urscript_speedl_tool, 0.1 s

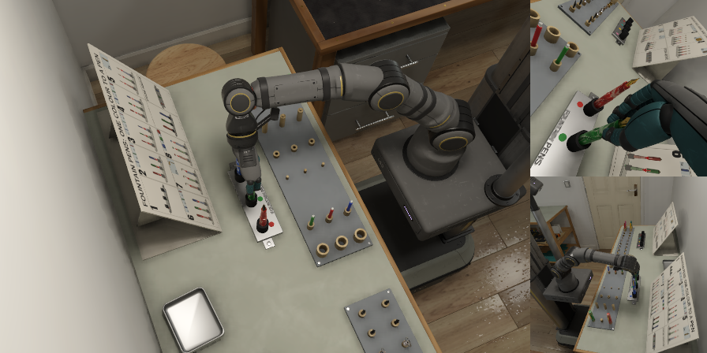R 8 1180 545, 0 100 0, 17 0 -99, 4, tips 13 31 104, 17 49 105, 3 46 105. Base. Camera 2148, 3 90 43, 100 -3 0

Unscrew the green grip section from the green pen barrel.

speedl(in_tool([0.008, -0.002, 0.006, 0.00, 0.00, 0.00]), a=5)
rq_move(255)
set_thumb([0.000, -0.060, 0.020])
set_index([0.000, 0.030, 0.010])
set_middle([0.000, 0.010, 0.010])
set_base([0.000, 0.000, 0.00])
